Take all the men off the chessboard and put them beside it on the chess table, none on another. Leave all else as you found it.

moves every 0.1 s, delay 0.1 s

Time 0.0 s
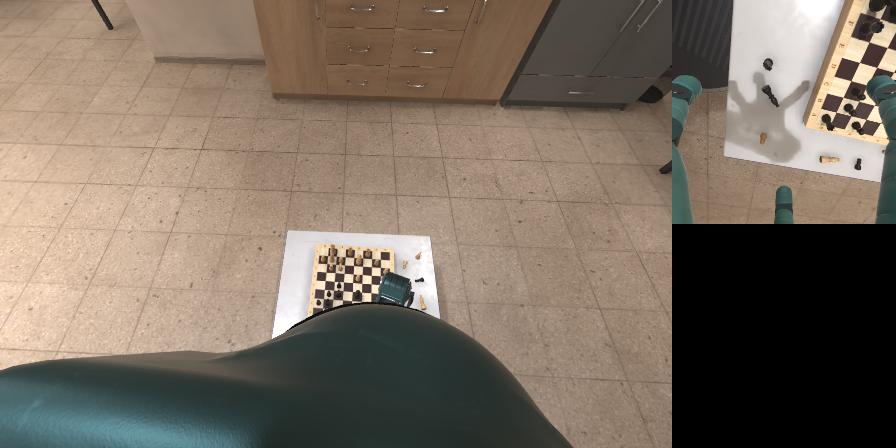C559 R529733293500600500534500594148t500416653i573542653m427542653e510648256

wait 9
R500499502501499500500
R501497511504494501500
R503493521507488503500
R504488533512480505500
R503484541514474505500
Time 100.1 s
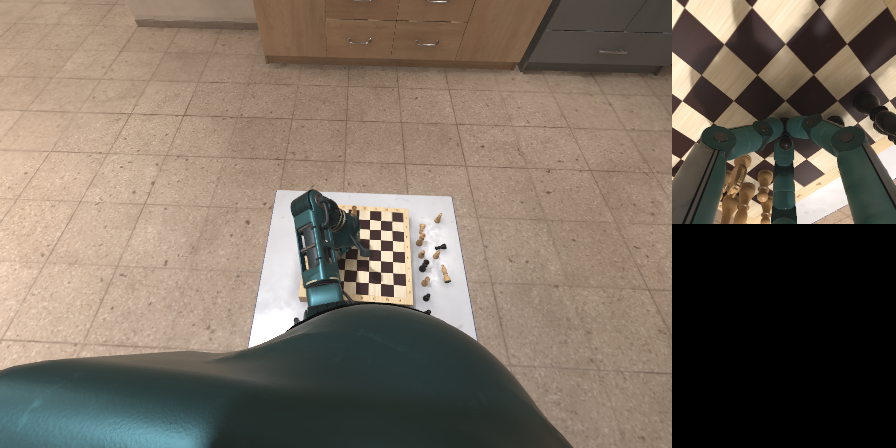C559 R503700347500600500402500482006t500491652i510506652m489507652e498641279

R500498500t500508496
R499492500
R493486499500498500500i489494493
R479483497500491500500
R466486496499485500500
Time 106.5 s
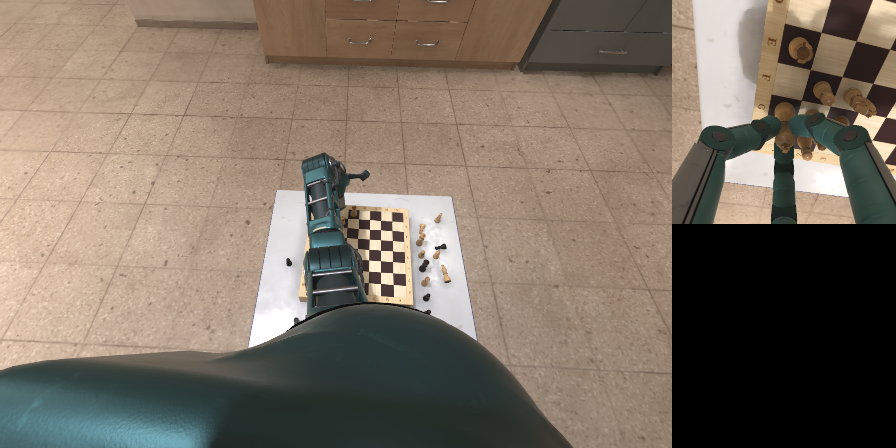C559 R497694382500600500462500407009t500488653i512507653m489506653e498627300

R500499500t500510495i488493493m513493492
R500493500
R498487500
R487485498
R474486496
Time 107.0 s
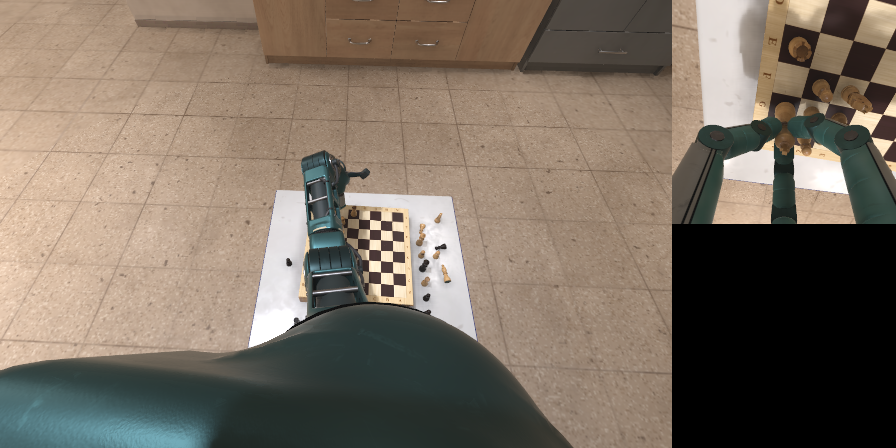C559 R496690382500600500462500407007t500489652i511506652m490506652e497628299

R466494494500499499500
R463502493500498499500
R463509493499498500500
R464513495
R465518496500498501500
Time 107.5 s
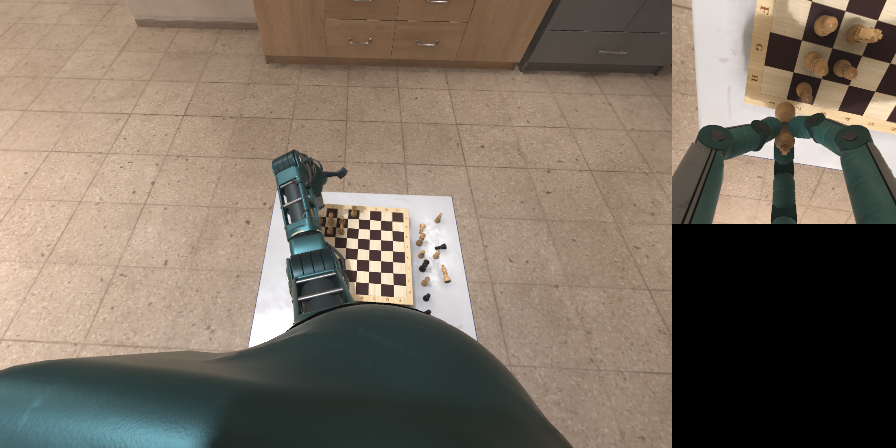C559 R478690378500600500464500407007t500489652i511506652m490506652e489627299

R469522497
R481527498500499500500
R492529500
R498524500
R499515500
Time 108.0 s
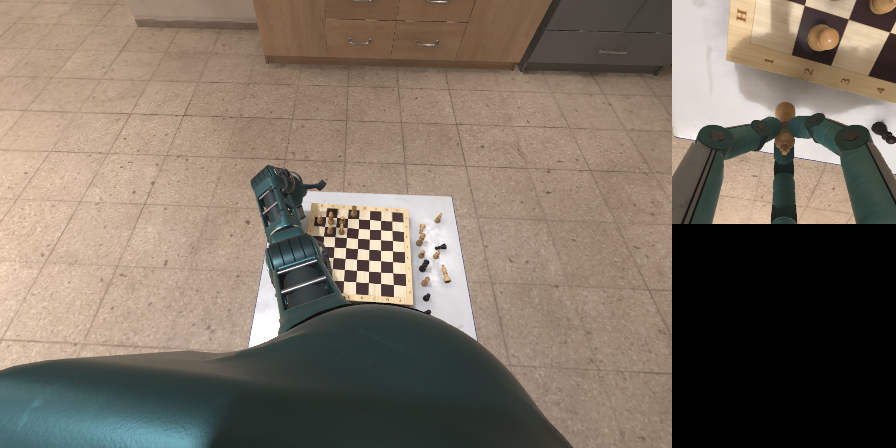C559 R468703377500600499466500406007t500489652i511506652m490506652e482620304

R500507500
hold
hold
Rt500507497i492495496m509495495
R500500500500499500500t500502499i497498499m503498499
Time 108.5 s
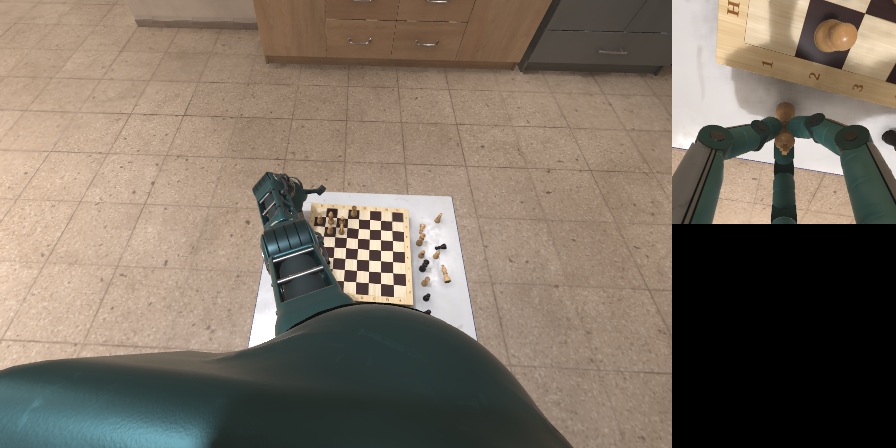C559 R468706377500600500466500406007t500489652i511506652m490506652e482618306

Rt500499500i501500500m499500500
Rt500499500m499501500
Rt500498500i502501500m498501500
Rt500498500i502501500
Rt500494500i505503500m494503500
